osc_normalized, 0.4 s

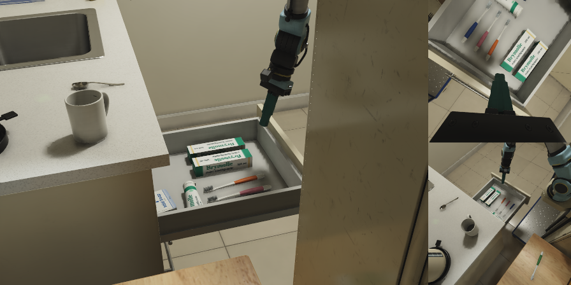R 209 -552 152, 30 4 -95, 52 -85 12, 0. Camera 634 550 837, -20 -82 -54, -96 26 -3

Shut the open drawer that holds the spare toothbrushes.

[-0.581, 0.020, -0.015, 0.013, 0.005, -0.050, 1.00]
